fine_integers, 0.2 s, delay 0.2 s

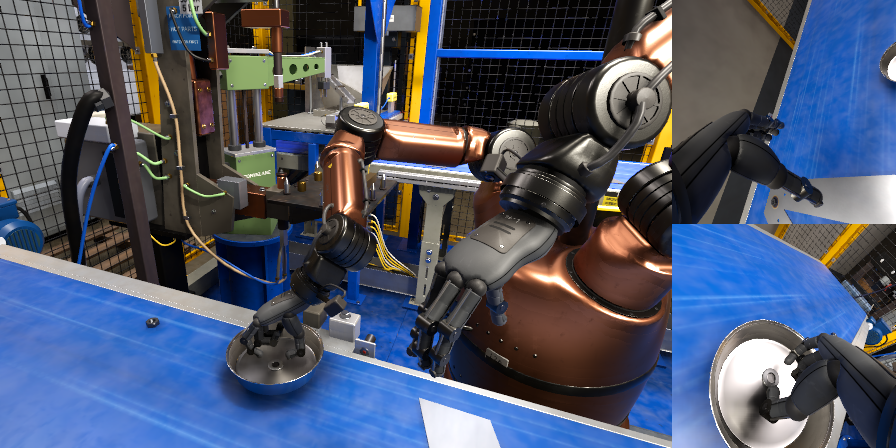R 604 -15 25, 7 16 -98, 90 -43 0, 21, tips 14 16 91, 14 63 92, 5 36 62, -8 34 55. L 499 257 239, 0 0 -100, -99 -12 0, 81, tips 13 10 103, 18 -89 104, 3 -89 105, -11 -90 102. Camera 724 482 463, -37 -84 -38, -92 40 2
60392,-1490,2457,-25685,-16266,-2258,2094,1369,1598,9116,1376,6271,9161,510,3632,6159,-826,3371,5478,49930,25655,23871,-23472,20851,-18,8060,1262,1029,10332,1775,-8899,10427,335,-8947,10526,-1056,-9013,10209

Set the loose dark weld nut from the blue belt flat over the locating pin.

62736,-4761,8070,-25912,-15494,-3022,2079,1372,1608,9013,1373,6277,9156,511,3636,6135,-826,3365,5545,49916,25658,23882,-23471,20849,-20,8060,1261,1029,10332,1775,-8898,10427,335,-8947,10526,-1056,-9013,10209
